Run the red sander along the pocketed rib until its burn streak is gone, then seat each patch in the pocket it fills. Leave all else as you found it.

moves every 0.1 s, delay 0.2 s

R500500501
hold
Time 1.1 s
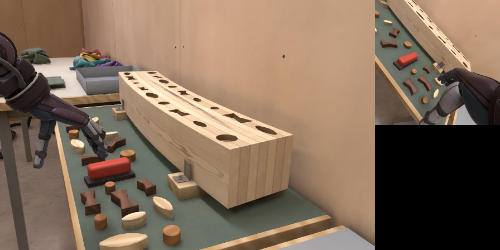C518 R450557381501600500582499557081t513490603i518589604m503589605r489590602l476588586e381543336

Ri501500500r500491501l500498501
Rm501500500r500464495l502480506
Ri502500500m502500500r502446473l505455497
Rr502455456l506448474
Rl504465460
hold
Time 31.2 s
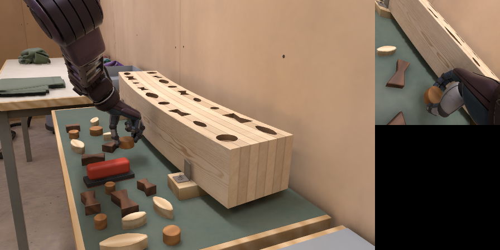C518 R461577455501600500579500561034t512516604i520562605m505562605r492534550l482533545e453499385

R506460497t500507499i500496500
R511453492t500512498i500494499m500495499
R517452484t501516497i499492499m500493498r500501499l500501499
R523454476t501515497
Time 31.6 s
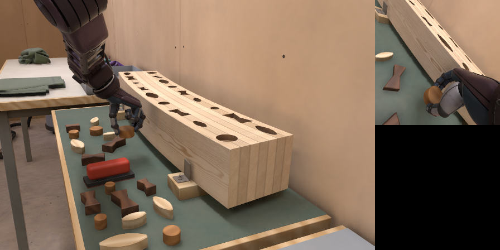C518 R463565454501600500579499561035t513515604i520562605m505562605r492535549l482534544e458488381

R529461470t501514498i499493499
R534468467t501512498i499494499m500494499
R538476464t501510498i499495499m500495499r499501499
R540483461t501508498i499496499m500496499
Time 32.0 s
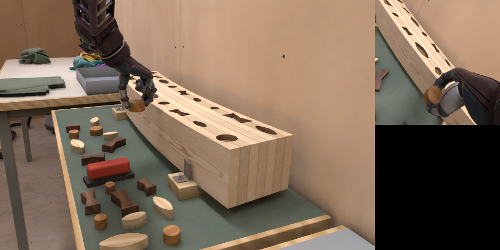C518 R475546441501600500579500561034t512516604i520562605m505562605r492535548l482535543e461460375

R541490460t501506499m500497499
R543494460i499497500r500499501l500500501
R542498460t501510499i499495500m500495499
R539501461t501515497i499493499m500493498r500500501
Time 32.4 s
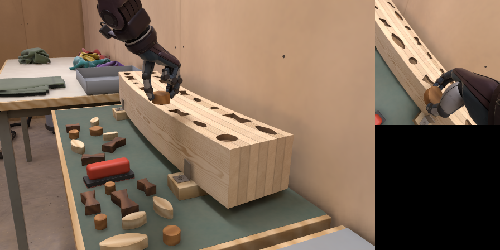C518 R490541426500600500579500561034t513515604i520562605m505562605r491536547l482535543e459443375

R538504462r500501500l500500499
R538508463t500513498m500494499r500501499
R533511468t500510499i500495499m500495499
R528512473t500508499i500496499m500496499
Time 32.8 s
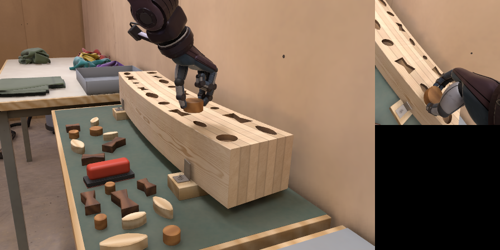C518 R507542409500600500579500561033t513516604i520562605m505562605r491536548l481535544e457446371

R519512482t501507499
R511510491t501505499i499498499m500497499r500499501l501500501
R504507497i499498500m500498500r500499502l501499502
R501503500r500499503l501499503
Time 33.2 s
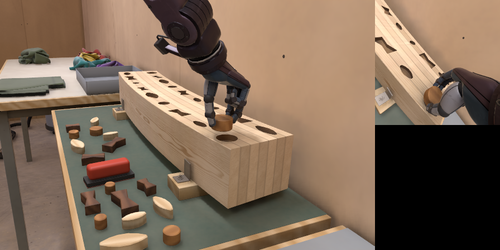C518 R518548399500600500579500561034t512515604i521562605m505562605r491536547l481535543e457455371

R500501501t500510499i499496500m500496499
Rt500513498i499493499m500493498r500500499l500501500
Rt500512498
Rt500510499i500495499m500495499l500501498
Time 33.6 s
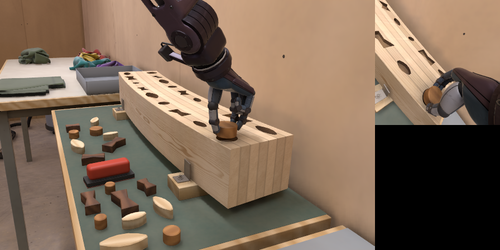C518 R518549398500600500579500561034t513516604i520562606m505563605r491535550l482534546e458456371

Rt500506499i500496499m500496499r500501499
R500501502500500499500t500505499i500497499m500497499
R500503502499500498500t501504500i499498500r500500501l501499501
R501505502i499499500m500498500r500499503l501499502
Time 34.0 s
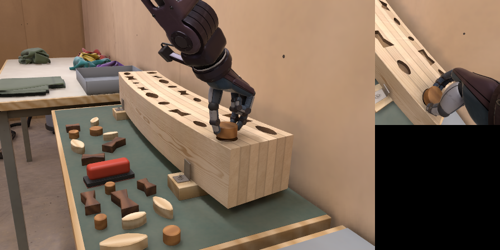C518 R518549398501600500579500561034t512515605i521562605m505562605r492536548l482535544e458456371

R500506502t501509499i499497500m500497499
R500506502i500496499m500496499r500500501
R500506501t500507499m500497499r500500499l500501499
R500504500t499505499i500497499l500500499
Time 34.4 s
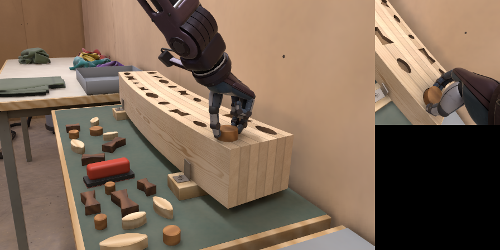C518 R519551399502600499579499561034t513515605i520562606m505562605r492535551l482534546e458458372

Rt499505499i499498500m500498500r500499500l500500501
Rt499506499i499496500m500497500r500500501l500500501
Rt499510499i499493500m500494499r500501500
Rt500514498i499492499m500492498r500501498l500501498
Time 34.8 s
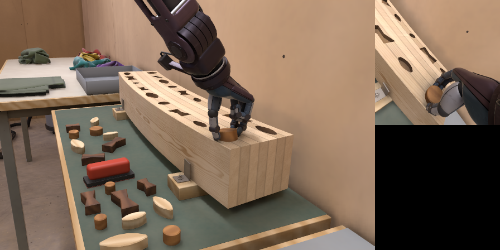C518 R518552399502600499579499561034t513516604i521563605m505563605r492534550l482534546e458459372

R501499500t500513498i499493499m500493498
R501495500t499510499i499495499m500496499
R501491500500500500500t499507499i499496499
R500488501t499506499i499497499m500498499
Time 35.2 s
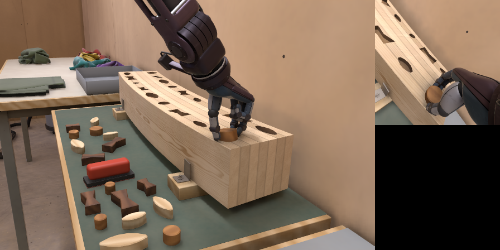C518 R519552399502600499579499561034t513516605i521562606m505562605r492535548l482535544e458458372

R499491502t500505499r500500501l500499501
R499495501t500504500i499498500m500498500r500499502l501499502
Rm500498500r500499503
Rt501506499i499497500
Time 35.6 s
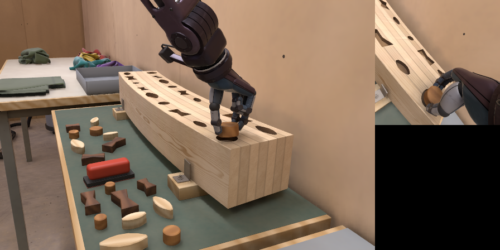C518 R519548399502600499579499561035t512515605i520562605m505562605r492535549l482534544e457456371

Rt501506499l500500501
Rt501505499i500498499
Rt500503499
R499499501503500502500m500499500r500500501l500500501
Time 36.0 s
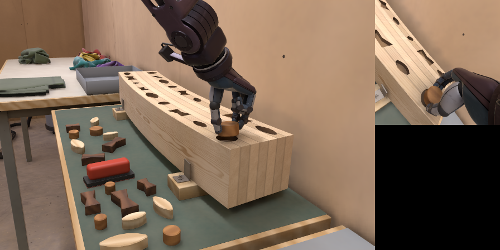C518 R519548398502600499579499561035t512515605i520562606m505562605r492534551l482534546e457456371

R499499501506500504500t500505499i499497500m500498499
R500499502507500505500t501510499i499495500m500496499
R500500501507500505500t501515498i499493499m500493498r500501498l500500498
R500502502505500504500t501516497i499492498r500500498
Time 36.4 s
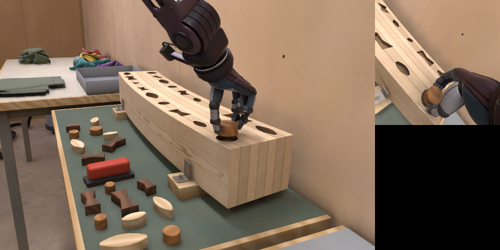C518 R519548399499600505579498561035t512515604i520562605m505562605r492534552l482534547e458457371

R500504502t501513498i499493499r500500498
R500506501t501509499i499495499m500495499r500500498l500501498
R500505501t500507499i499496499m500497499
R499506501t500505499i499497499
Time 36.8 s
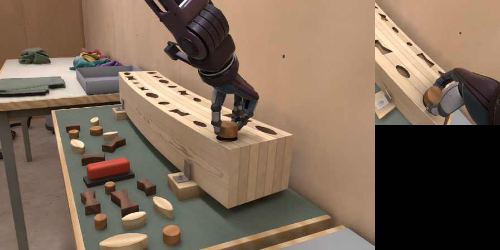C518 R519550399494599511579498561034t512516604i520562605m505562605r492535550l482534545e459459373

R498506501t500505500i500498500m500498500r500500501l501500501
Rt501505499m500499500l501499502
Rt502510499i500497500m500496499
Rt502511498i499496499r499501499l500500499
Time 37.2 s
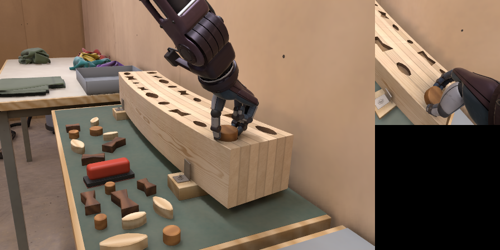C518 R519552399494599511579498561035t511514605i520561605m505562605r492535549l482534544e459461373

Rt502509499
Rt501508499i499497500m500497500
R499498502
R499495502t502509499
R500492502t502508499m500496499
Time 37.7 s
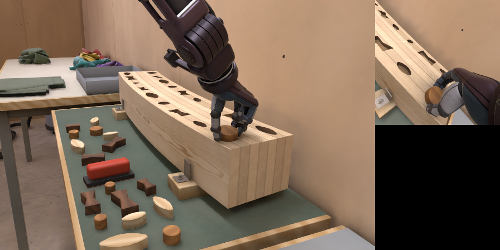C518 R519552399494599510579498561034t512515604i520562606m505562605r491536549l482534544e459460373

R500491501t501506499i500497499m500497499
R499493501t500505499i500498499r500499501l500500501
Rt500504499m500498499r500499502l500500502
Rl500499502
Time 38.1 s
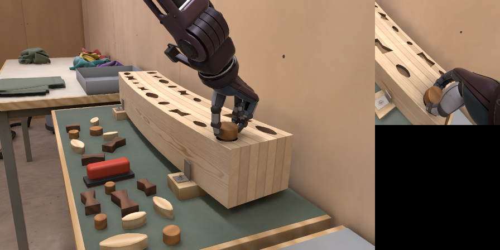C518 R519549399494599510579498561035t513515604i520562606m505562605r491536549l482534544e458459372

Rt500509499i500496500m500496499
Rt500514498i499494499m500494499r500500499l501500499
Rt501517497i499492499m500492498r500501498
Rt501514498i499493499m500493498l501501498
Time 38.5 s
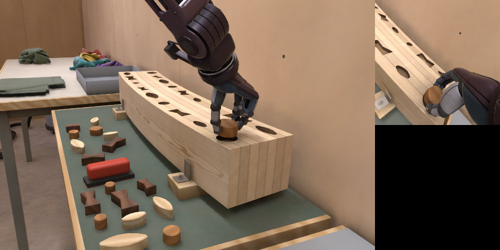C518 R519549399494599511579498561034t512516604i520562606m505562605r491535551l482533546e458458372

R499499501497500498500t501510498i499495499m500495498r500501498
R499499501494500497500t500507499i499496499m500496499l500501499
R499499501492500496500t500506499i499497499m500497499
R499500501492499496500t500505500i500498500r500500501l500500501
